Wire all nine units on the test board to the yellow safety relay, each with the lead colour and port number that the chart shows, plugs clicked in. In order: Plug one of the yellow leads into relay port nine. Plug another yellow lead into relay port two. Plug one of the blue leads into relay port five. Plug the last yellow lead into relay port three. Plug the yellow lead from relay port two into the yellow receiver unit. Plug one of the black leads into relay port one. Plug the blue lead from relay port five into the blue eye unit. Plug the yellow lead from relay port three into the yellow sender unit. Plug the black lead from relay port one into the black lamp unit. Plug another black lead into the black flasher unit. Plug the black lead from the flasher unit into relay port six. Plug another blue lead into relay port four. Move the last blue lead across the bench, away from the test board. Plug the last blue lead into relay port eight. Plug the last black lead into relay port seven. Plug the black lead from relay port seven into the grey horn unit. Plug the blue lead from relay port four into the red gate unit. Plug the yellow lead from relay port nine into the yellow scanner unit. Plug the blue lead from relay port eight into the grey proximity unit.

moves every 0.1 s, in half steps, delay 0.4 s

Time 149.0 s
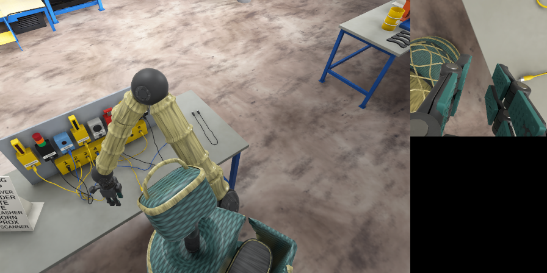C550 R398796402500600500503500600030e460637417

B500500429
B500500425
R501498498 B500500421
B500500418
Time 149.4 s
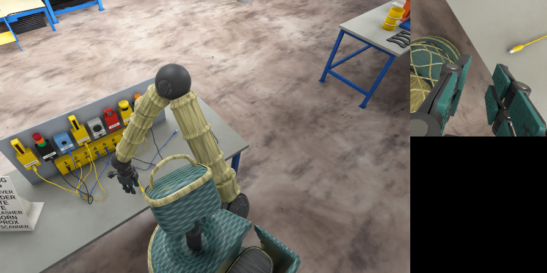C550 R417796421500600500522500598030e478637423

B500500417
B500500416
R500500500 B500500415
B500500415
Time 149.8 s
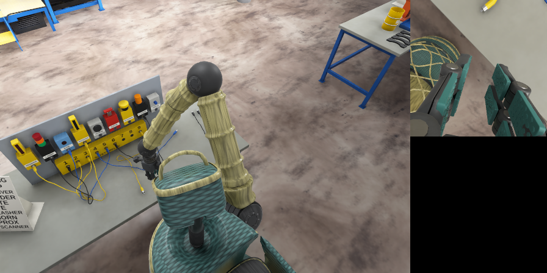C550 R444796438500600500544500590030e503637426

B500500417
B500500419
B500500421
B500500424
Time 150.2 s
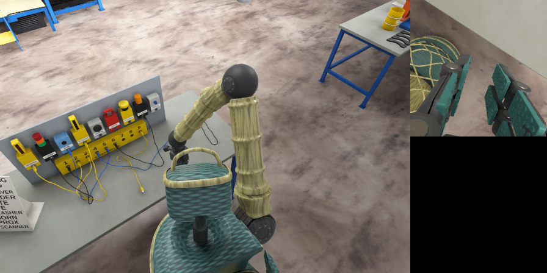C550 R477796450500600500565500576030e531637423

B500500427
B500500431
B500500436
B500500442
